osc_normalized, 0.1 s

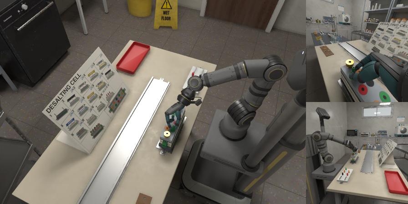R 328 226 116, -28 57 -78, 87 50 5, 2, tips 14 28 105, 14 48 106, 6 38 53. Base. Camera 189 754 1033, 24 -54 -80, -92 -40 0

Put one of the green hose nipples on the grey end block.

[0.000, -0.002, -0.004, 0.000, 0.000, 0.000, 1.00, 0.000, 0.000, 0.000, 0.000, 0.000, 0.000, 0.000, 0.000, 0.000, 0.000, 0.000, 0.000]
